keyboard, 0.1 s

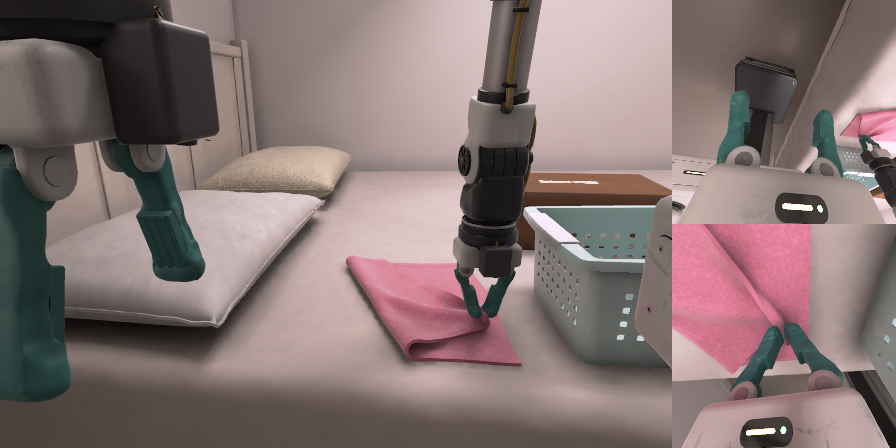R 181 274 500, 0 100 0, 100 0 -3, 3. L -90 74 154, 0 100 0, 19 0 98, 72. Camera 312, -1 29 96, 100 4 0

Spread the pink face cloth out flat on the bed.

R> a7 r12 s9 x3
